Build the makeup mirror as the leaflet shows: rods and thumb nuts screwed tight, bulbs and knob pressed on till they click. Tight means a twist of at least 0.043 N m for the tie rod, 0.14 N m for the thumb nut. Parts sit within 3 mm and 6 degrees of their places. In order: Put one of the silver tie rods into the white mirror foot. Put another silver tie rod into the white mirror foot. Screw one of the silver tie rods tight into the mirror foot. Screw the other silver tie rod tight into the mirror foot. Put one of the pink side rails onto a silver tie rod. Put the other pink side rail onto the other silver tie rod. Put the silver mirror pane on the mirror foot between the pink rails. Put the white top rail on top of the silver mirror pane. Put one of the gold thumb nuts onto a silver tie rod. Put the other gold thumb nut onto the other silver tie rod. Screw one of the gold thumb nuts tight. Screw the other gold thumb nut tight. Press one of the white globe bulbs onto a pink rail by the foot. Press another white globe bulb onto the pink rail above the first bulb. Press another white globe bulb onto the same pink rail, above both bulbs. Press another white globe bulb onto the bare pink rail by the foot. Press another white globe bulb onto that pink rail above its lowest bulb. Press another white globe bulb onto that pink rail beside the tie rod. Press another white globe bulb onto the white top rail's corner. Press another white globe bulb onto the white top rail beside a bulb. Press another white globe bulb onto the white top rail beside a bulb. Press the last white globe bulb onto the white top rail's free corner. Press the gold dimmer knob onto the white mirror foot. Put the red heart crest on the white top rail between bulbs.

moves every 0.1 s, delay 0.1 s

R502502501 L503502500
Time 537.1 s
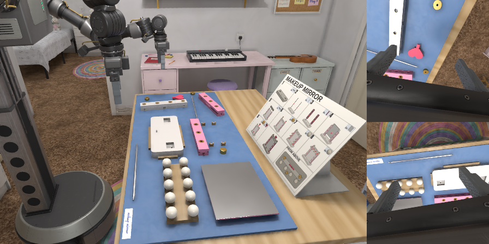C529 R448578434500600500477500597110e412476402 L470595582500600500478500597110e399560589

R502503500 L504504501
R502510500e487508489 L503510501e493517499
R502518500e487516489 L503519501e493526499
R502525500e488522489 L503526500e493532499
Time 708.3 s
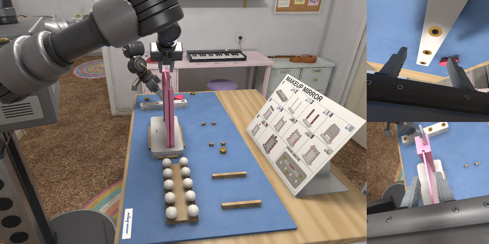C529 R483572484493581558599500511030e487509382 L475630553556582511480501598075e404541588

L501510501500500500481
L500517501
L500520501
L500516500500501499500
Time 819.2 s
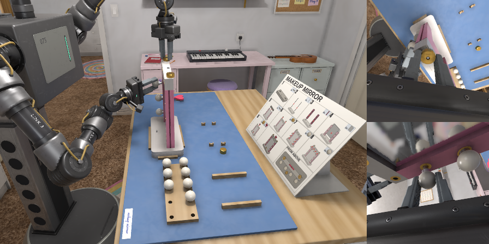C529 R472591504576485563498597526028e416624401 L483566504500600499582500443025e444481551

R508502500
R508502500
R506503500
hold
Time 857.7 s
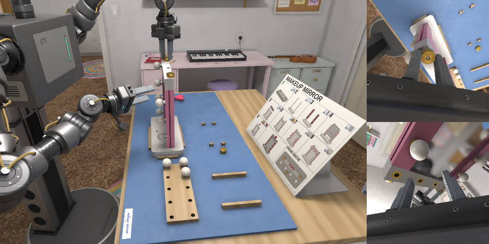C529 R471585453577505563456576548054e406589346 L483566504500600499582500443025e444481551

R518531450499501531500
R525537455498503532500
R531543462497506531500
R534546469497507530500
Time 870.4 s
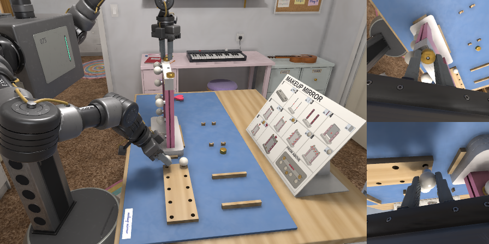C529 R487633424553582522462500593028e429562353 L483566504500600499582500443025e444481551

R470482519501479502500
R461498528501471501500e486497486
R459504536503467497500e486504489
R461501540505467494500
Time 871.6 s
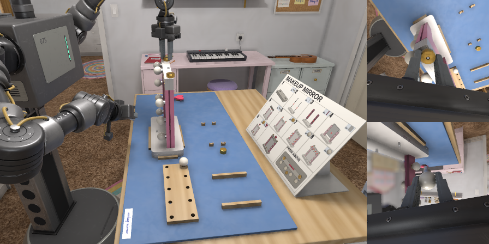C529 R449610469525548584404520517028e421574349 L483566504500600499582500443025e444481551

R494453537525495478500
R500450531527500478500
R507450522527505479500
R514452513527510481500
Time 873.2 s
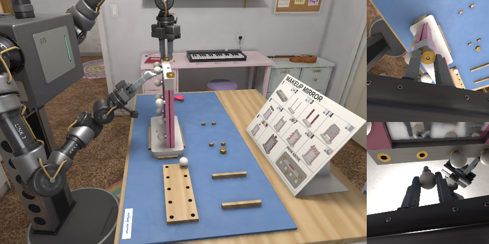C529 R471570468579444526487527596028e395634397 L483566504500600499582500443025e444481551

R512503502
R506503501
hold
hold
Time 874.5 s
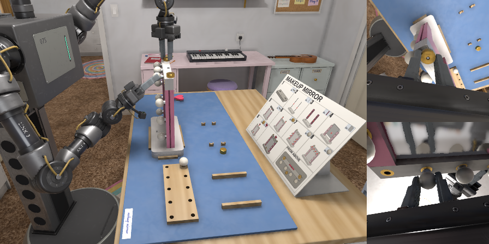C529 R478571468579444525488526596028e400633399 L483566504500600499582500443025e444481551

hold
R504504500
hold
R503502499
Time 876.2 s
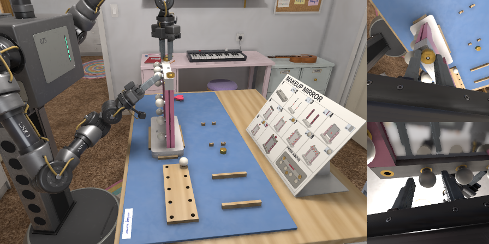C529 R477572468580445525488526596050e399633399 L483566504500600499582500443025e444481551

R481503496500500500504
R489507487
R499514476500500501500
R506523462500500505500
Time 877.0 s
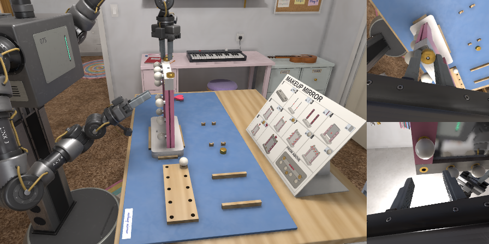C529 R472583447587457524485524596054e386629378 L483566504500600499582500443025e444481551

R512538454500502533500e491468452
R513538463500502533500e502465458
R517537471500502533500
R519533480499503528500
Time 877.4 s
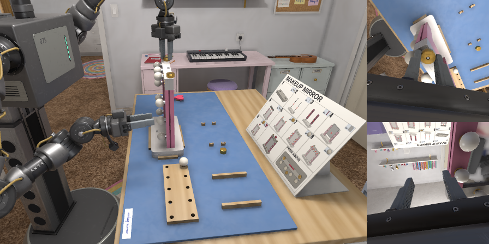C529 R476597428597499522478516596054e385615357 L483566504500600499582500443025e444481551

R520526488499504522500
R519522495500503519500
R518521498500502518500
R516521499500502517500
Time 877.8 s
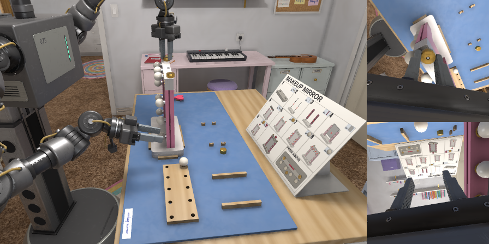C529 R483609423593532518478509597054e396598347 L483566504500600499582500443025e444481551

R515521501500503515500
R515520501500503515500e544450504
R515521502500503515500e546454511
R519525501499503518500e548460521
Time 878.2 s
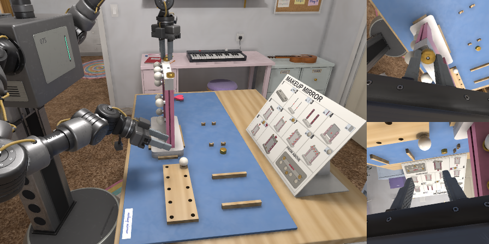C529 R489616424585550514480505598054e414579346 L483566504500600499582500443025e444481551

R526533502499505524500e552468534
R528534502498506527500e549474539
R523529503499505523500
R515520504499504517500
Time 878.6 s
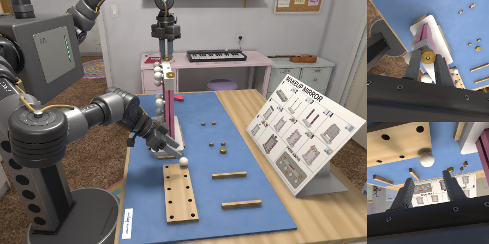C529 R498627424568573509486502599054e433568358 L483566504500600499582500443025e444481551

R508511502
hold
hold
hold
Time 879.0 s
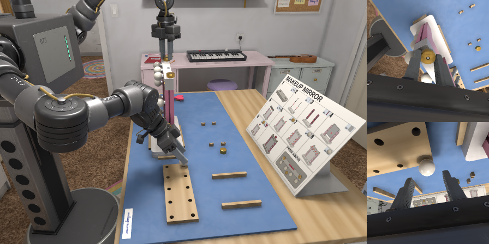C529 R501631425557582506489501599054e439566365 L483566504500600499582500443025e444481551

R503510501500500501494
R504517501
R504520500
R504518500501500500460
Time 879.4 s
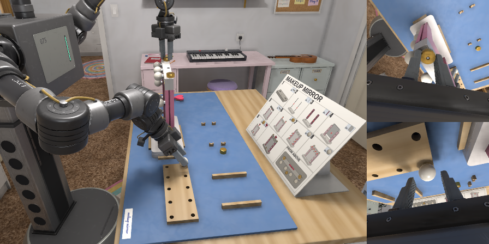C529 R502635425556582506489501599048e439568366 L483566504500600499582500443025e444481551

R503512500501500500460
R502507500500499500466
R501505500
R501505500500500500500
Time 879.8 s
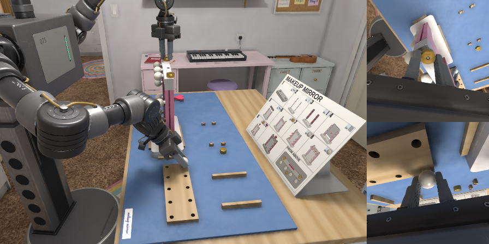C529 R502638425557582507488500599029e438571366 L483566504500600499582500443025e444481551

hold
hold
R501493500
R501481500
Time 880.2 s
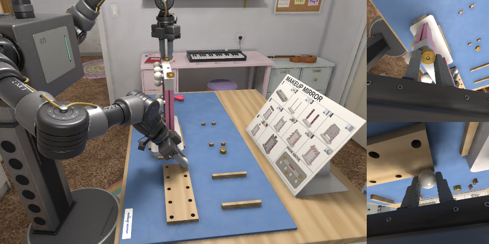C529 R502638425557582506489500599029e438571366 L483566504500600499582500443025e444481551

R502467500501499499500e501473491
R503462500502497496500
R505469502505492489500
R506479506508487481500
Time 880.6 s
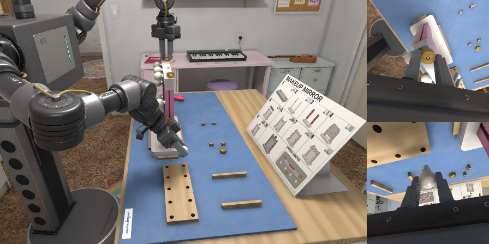C529 R502624426560579510485498599029e438564364 L483566504500600499582500443025e444481551

R504479507509487474500
R502470507507490471500
R499460504505495470500e455523472
R495454500504500470500e459526480
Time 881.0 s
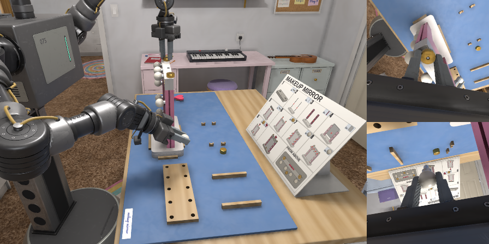C529 R503613429580552528469497595029e424572351 L483566504500600499582500443025e444481551

R490455494503507473500e463537490
R487459489503512477500e465556504
R486473487503514485500e469568519
R486490488503514493500e474571532
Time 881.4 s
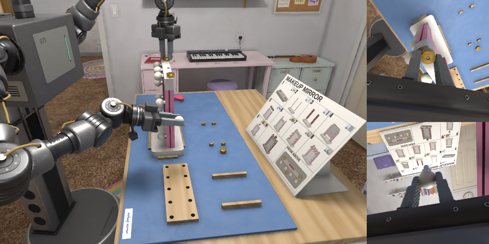C529 R498594427595521522478502597029e411586347 L483566504500600499582500443025e444481551

R487497497503510494500
R488494509503505490500
R485486519502502482500
R479478527503501474500
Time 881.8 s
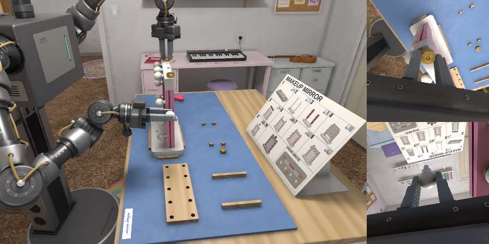C529 R491590429599508513487500599029e404609361 L483566504500600499582500443025e444481551

R473473531504502469500
R469470534504502467500e474538549
R470471532504501469500e481526539
R476475528503500473500e488518530
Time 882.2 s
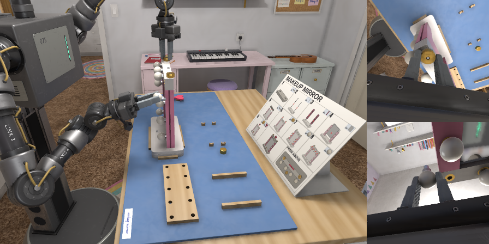C529 R479578441594467511489500599029e395628381 L483566504500600499582500443025e444481551

R486482523502500480500e495511523
R498489516501500487500
R508495510501500493500
R514500505
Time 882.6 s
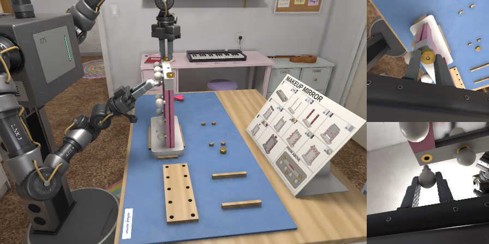C529 R474571449582444509489500599029e395632390 L483566504500600499582500443025e444481551

R512502502
hold
R503502501
hold
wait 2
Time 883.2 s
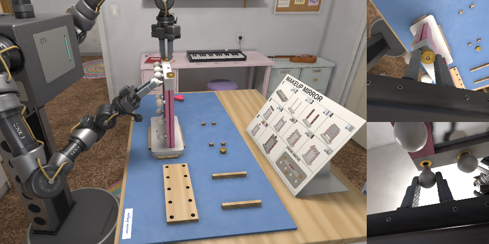C529 R477570450582443509489500599029e398631392 L483566504500600499582500443025e444481551

R504503501
R505504501
R506504501
R506503501
R507502501
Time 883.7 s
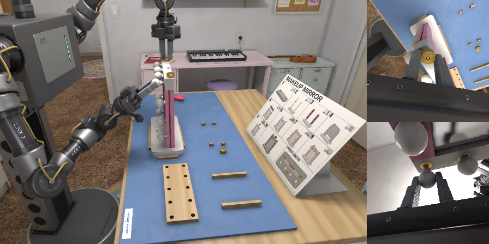C529 R478571450582443509489500599029e398631392 L483566504500600499582500443025e444481551

R507503501
R507503501
R507503501
hold
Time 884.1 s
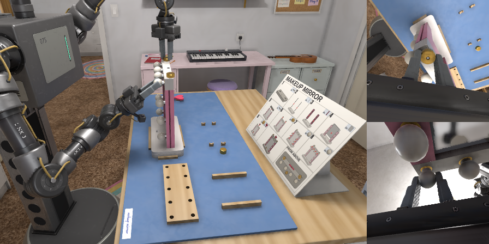C529 R480571451581443509489500599029e399631393 L483566504500600499582500443025e444481551

R502502500
R502503500
R502503500
hold
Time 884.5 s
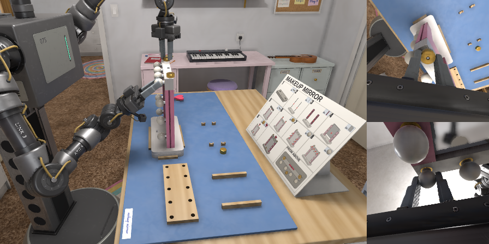C529 R480571451582443509489500599029e399631393 L483566504500600499582500443025e444481551

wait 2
R501503500500499500521 L503501500500500500525
L503500500
hold
R499503501 L503498500
R491502500 L502492500
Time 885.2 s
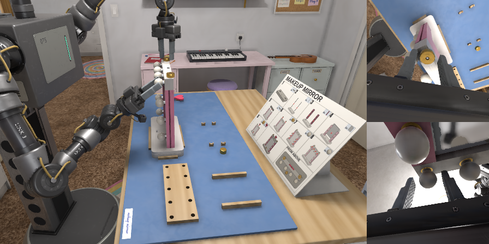C529 R480571451581443509489500599050e399631392 L483565504500600499582499443046e444481551

R483501499 L501485499
R479501497 L501481499
R481502495500500500506 L501482499
R487506487499500504500 L502490499
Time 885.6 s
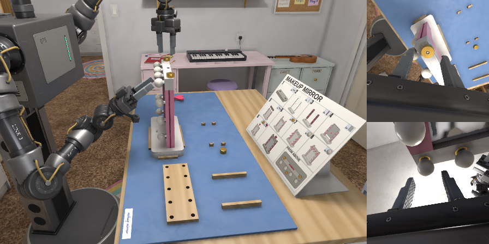C529 R473571450582443509489500599050e395632391 L483559504500600499582499443050e442478550

R494510476498499509500 L503497499
R498515461497498514500e478485453
R500520451496497518500e477474438
R510528452494497523500e484464435
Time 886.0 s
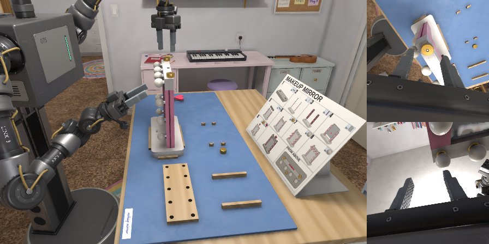C529 R470575438589456513487501599056e388629380 L483557504500600499582499443050e441477550

R524536459494497526500
R539540475494497525500
R548542490495497523500
R551542498495497521500
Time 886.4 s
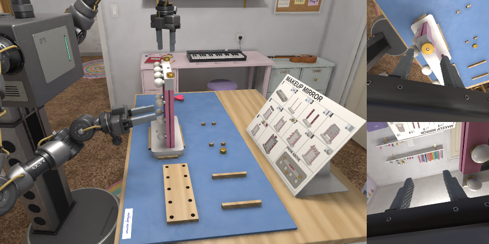C529 R480589424598489519481504598056e388612356 L483557504500600499582499443050e441477550

R551543501495497521500
R550543501495497521500
R550544500495497521500
R549545500495497521500
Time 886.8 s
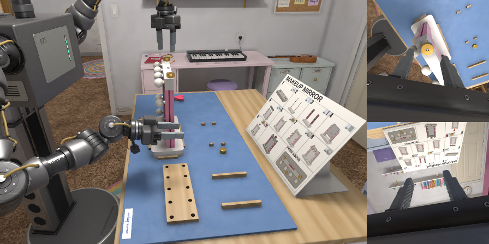C529 R501606424596518522477505597056e402599351 L483557504500600499582499443050e441477550

R548544503495496522500
R548541511495496523500e546476519
R547537519495496523500
R544531530495496523500
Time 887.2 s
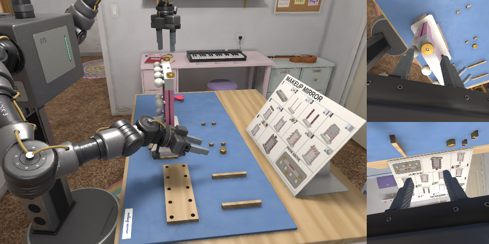C529 R521622426585547524471504596056e420590357 L483557504500600499582499443050e441477550

R542526539495496523500
R538520544495496522500
R535517545495497521500
R526512537496498517500
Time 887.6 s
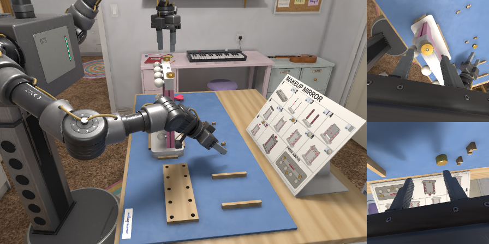C529 R537632441566571524465501594056e443583381 L483557504500600499582499443050e441477550

R518509526497499512500 L502501500
R510506512
R505504503499500502500
hold
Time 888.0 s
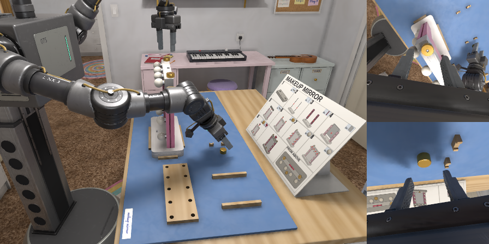C529 R542634451555581522463499593056e453575404 L483557504500600499582499443050e441477550

R504502500
hold
hold
hold
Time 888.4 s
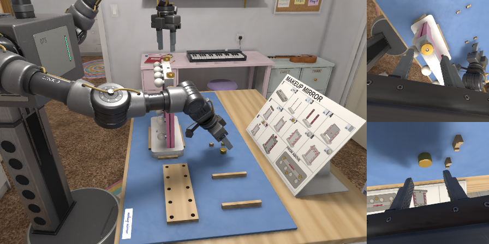C529 R542634451555581522463500593056e454575405 L483557504500600499582499443050e441477550

L502501500
hold
hold
hold
R504511501500500501488
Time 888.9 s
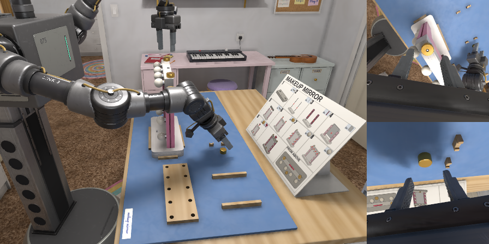C529 R542634451555581522463500593056e454575405 L483557504500600499582499443050e441477550

R504519500
R504523500
R504520500500500500500
R503514501
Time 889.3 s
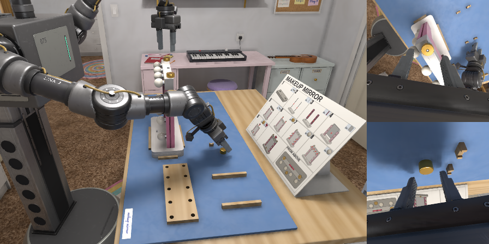C529 R542639450554581522463500593044e453577407 L483557504500600499582499443050e441477550

R503507501500500500460
R503504501500500500460
R503504501500500500470
hold
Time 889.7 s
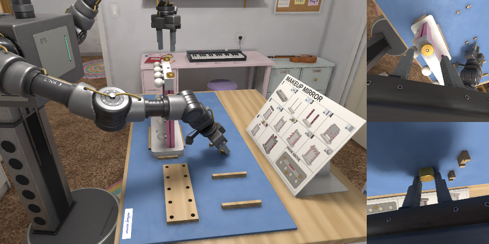C529 R542642451555581522463500593025e453578407 L483557504500600499582499443050e441477550

hold
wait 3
R502494499
R498483497e498490473
R486480487500499501500e491493455
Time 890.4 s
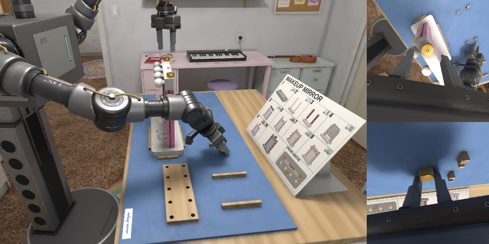C529 R542641451555581522463500593024e453578406 L483557504500600499582499443050e441477550

R471487478500498501500
R460495469500497501500
R455499466500496500500
R450501465501496501500
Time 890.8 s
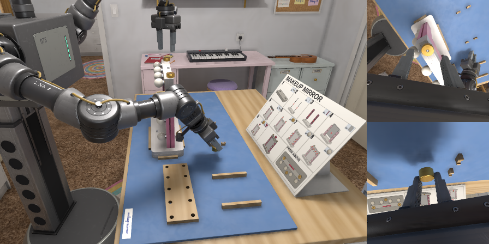C529 R531634443554581522461500592024e448578389 L483557504500600499582499443050e441477550

R448499468501496501500
R444497476500496501500e463499447
R441496488500496501500e467496456
R438495502500496501500e473496467
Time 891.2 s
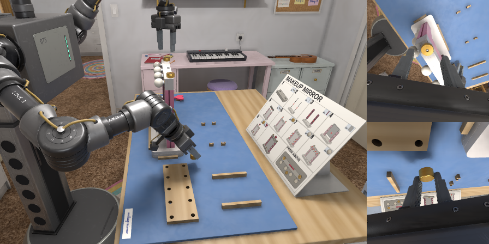C529 R509632430553581525457500590024e434582366 L483557504500600499582499443050e441477550

R439494512500496501500e482496479
R441493519500496501500e492490486
R442493522500496501500e503480492
R443493523500496501500e514467498
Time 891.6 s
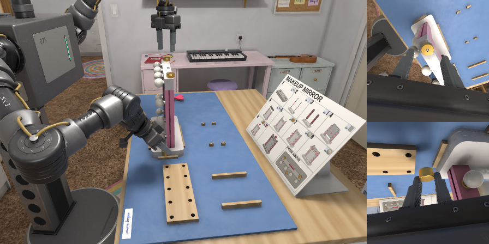C529 R483629433552581528452500588024e427580357 L483557504500600499582499443050e441477550

R445493523500497501500e527455508
R453494530501496501500e541447529
R465495538500496501500e556439555
R490497546500496501500e554436569
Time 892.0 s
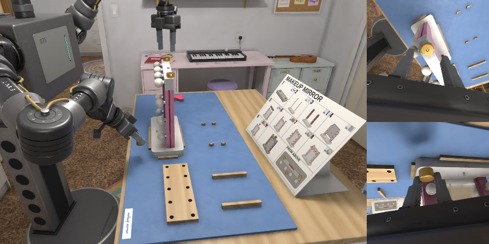C529 R460625444551580531448500585024e435566361 L483557504500600499582499443050e440477550

R516497551500496501500e541453565
R531500553500496501500
R535500551500496501500
R533503542500497500500e514505537
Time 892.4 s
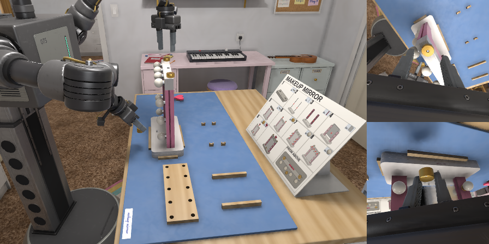C529 R462623464548581534443500582024e451552383 L483557505500600499582499443050e440477550

R528507531e509509527
R520512519501499499500e505510514
R514516508
R508517501
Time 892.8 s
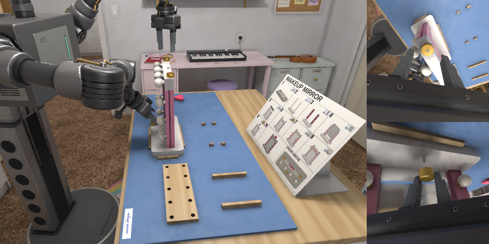C529 R472625477547581535441500581024e454557393 L483557504500600499582499443050e441477550

R504517499
R501513500
hold
hold
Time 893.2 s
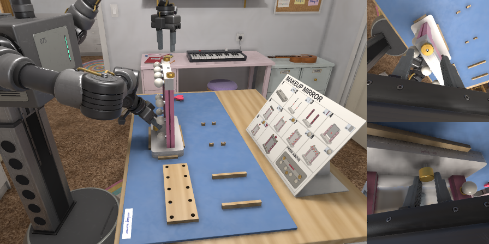C529 R474631478548580536441500580024e453562392 L483557504500600499582499443050e441477550

hold
hold
R502503499
R503505500
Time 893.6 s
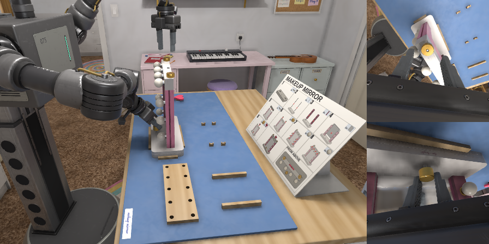C529 R474631478548580535441500580024e453563392 L483557504500600499582499443050e441477550

R504506500
R503507500
R502507500
R502508500
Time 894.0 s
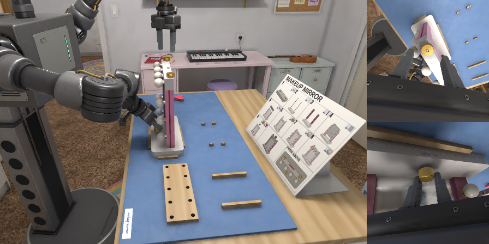C529 R474632478548580536441500580024e453564392 L483557504500600499582499443050e441477550

R502508500
R502508500
R502507500
hold
